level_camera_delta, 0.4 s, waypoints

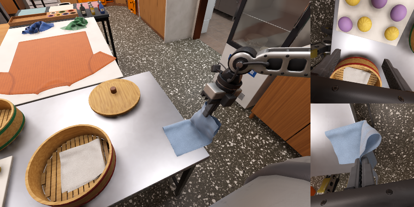R 187 420 331, -21 97 -8, 91 22 34, 2. L -462 320 71, 0 100 0, -43 1 90, 85. Base. Head -24 48. Camera 1323, 0 74 67, 100 0 0

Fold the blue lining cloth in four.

R468505488505500488498 L500500500500500500499 B500500500
